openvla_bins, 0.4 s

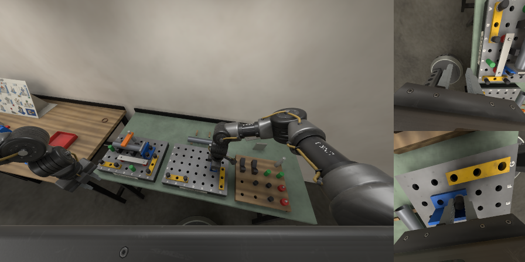R 104 206 767, 0 63 78, -19 77 -61, 22. L -449 224 570, 0 63 78, 42 -71 57, 32. Base. Head 0 51. Camera 811, 0 -63 -78

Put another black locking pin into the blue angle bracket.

128 129 130 128 128 128 86 128 128 128 128 128 128 74 128 128 128 128 128
